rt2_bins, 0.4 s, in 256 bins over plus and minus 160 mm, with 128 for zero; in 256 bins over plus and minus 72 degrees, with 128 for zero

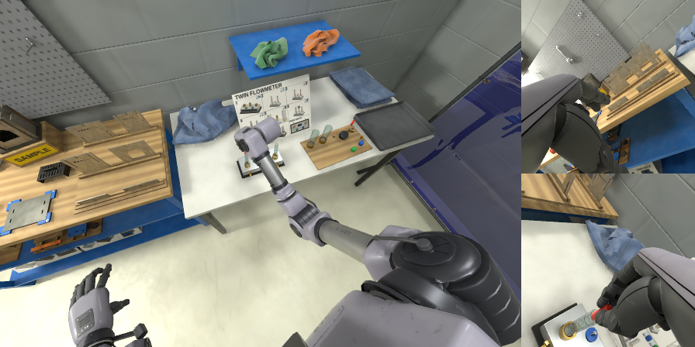R 603 -268 991, 4 -3 -100, 98 19 4, 3, tips 15 36 124, 21 53 125, 5 55 125, -12 43 56, -28 40 51. L 433 322 1016, 48 6 -88, -88 8 -47, 96, tips 15 12 123, 26 -105 124, 5 -106 125, -16 -106 122, -40 -102 103. Base. Head -39 62. Camera 210 -40 1614, 36 -29 -88, -63 -78 0

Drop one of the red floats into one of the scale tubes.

0 128 128 119 128 128 128 243 127 118 131 128 133 130 128 133 130 128 128 128 128 128 128 128 128 128 128 128 128 0 128 128 128 128 128 128 128 128 128 128 128 128 128 128 128 128 128 128 128 128
